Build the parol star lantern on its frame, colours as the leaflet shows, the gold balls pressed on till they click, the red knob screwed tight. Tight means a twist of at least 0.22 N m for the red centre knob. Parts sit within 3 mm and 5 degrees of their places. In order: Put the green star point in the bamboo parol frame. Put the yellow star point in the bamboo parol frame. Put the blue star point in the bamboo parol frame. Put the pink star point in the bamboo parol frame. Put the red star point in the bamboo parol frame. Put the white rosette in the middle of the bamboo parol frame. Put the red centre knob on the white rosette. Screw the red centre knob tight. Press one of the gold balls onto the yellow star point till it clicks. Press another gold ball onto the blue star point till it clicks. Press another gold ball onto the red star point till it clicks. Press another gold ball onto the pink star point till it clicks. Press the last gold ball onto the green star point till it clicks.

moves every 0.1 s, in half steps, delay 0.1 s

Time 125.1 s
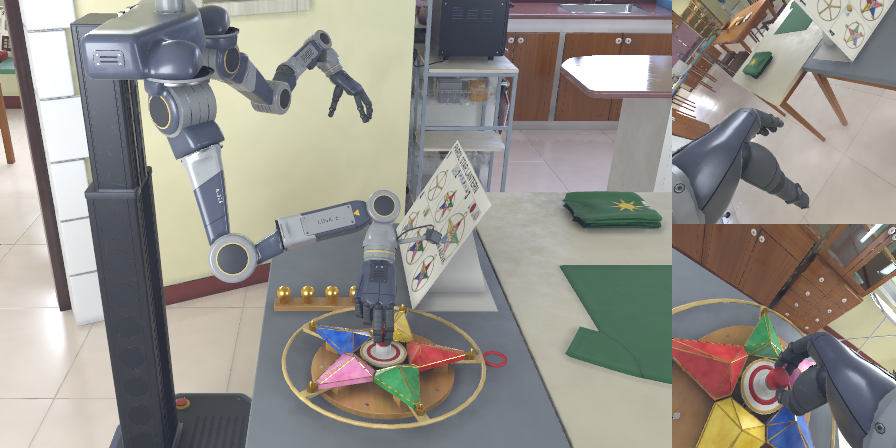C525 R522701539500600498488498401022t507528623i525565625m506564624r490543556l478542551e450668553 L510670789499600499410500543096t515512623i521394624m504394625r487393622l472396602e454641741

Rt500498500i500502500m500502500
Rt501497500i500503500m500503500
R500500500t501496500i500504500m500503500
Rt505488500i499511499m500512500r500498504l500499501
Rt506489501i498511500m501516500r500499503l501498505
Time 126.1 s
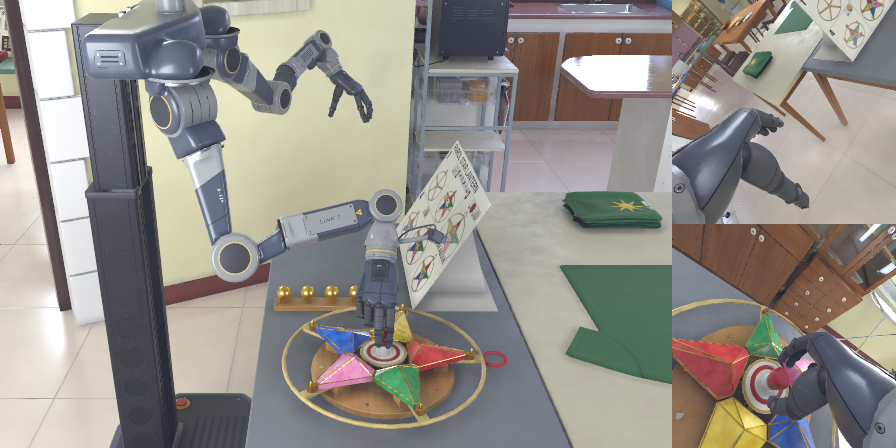C525 R523701539500600498488498401051t514514624i524579626m507580625r490541563l478540556e451668552 L510670790499600499410500543096t515512623i521394624m504394625r487393622l472396602e454641741

R498478501500496500500r500500502
R500460504500490500500r500500502l500500502
R499462513500478500500r500499501
R498474522500462500500l500500501
R498488529500448500500
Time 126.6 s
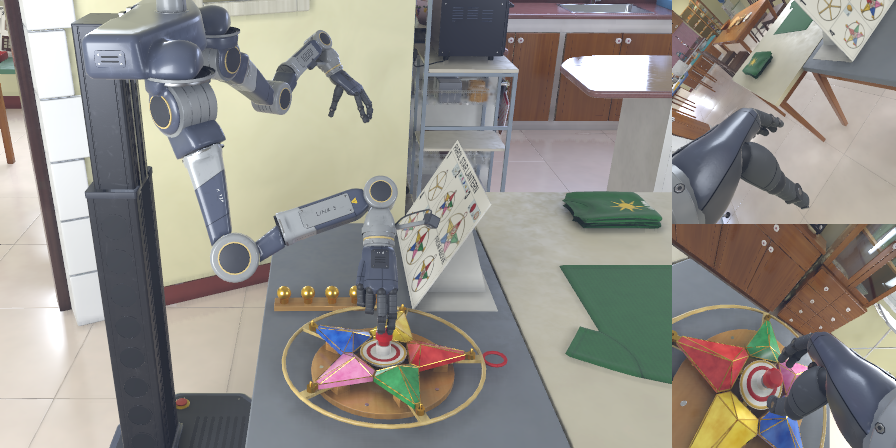C525 R523694542500600498501498400050t515514624i524579626m507580625r490540566l478540559e451668552 L510670789499600499410500543096t515512623i521394624m504394625r487393622l472396602e454641741

R498494533502438499500e454516503
R499498537502434499500e448516505
R500498539500432500500e450514510
R500498539500432500500e453514516
R500498539502434499500e453512518
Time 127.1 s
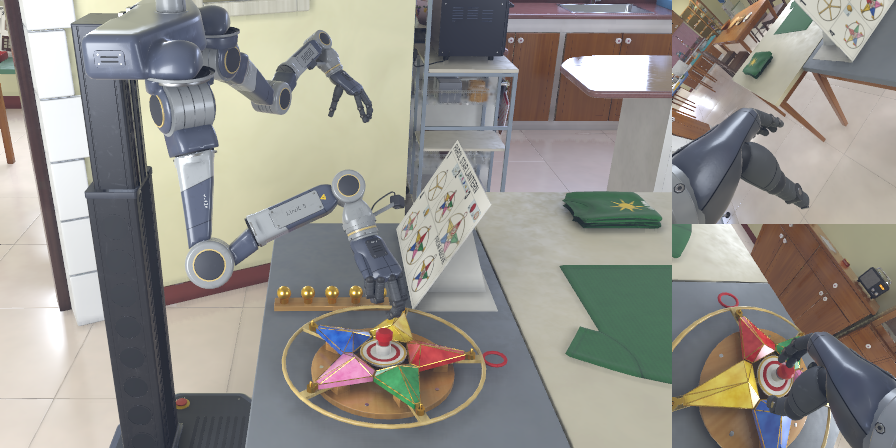C525 R523693552500600499557499418050t515514624i524579626m507580625r490540566l478539559e439672553 L510670790499600499410500543096t515512623i521394624m504394625r487393622l472396602e454641741

R499498537502434499500e458510518
R499498537500432500500e463508514
R497500537500432500500e471504507
R496500536500432500500e479500495
R498498535502432499500e490494478
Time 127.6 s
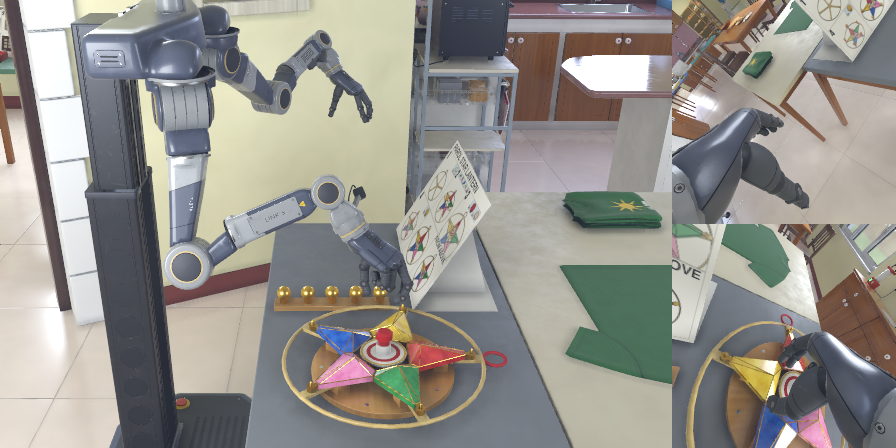C525 R523692563501600499595499468050t515514624i524579626m507580625r490540566l478539559e428674557 L510670790499600499410500543096t515512623i521394624m504394625r487393622l472396602e454641741

R499498537502434499500e499488464
R499500537500434500500
R499500537500432500500
R501500536500432500500
R501500536500432500500
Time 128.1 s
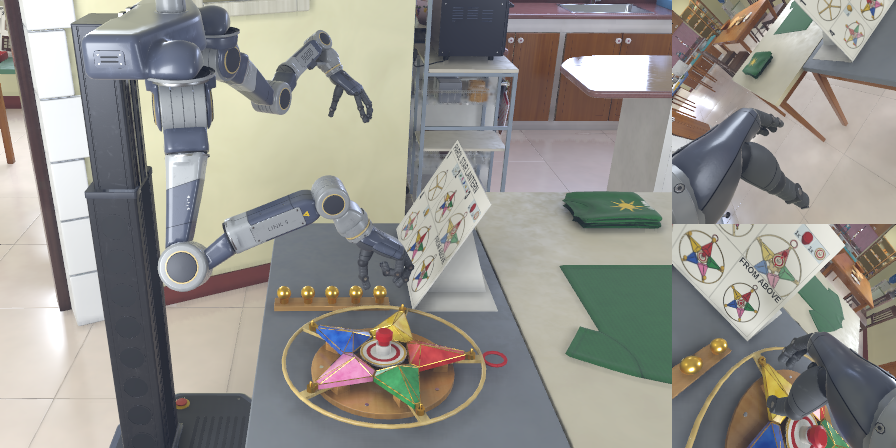C525 R523692573501600500595499531050t515514624i524579626m507580625r490540566l478539559e428670548 L510670789499600499410500543096t515512623i521394624m504394625r487393622l472396602e454642741

R499500537503432501500
R499500537503434501500
R500498539500434500500
R500498539500432500500
R500498539500432500500e571460477
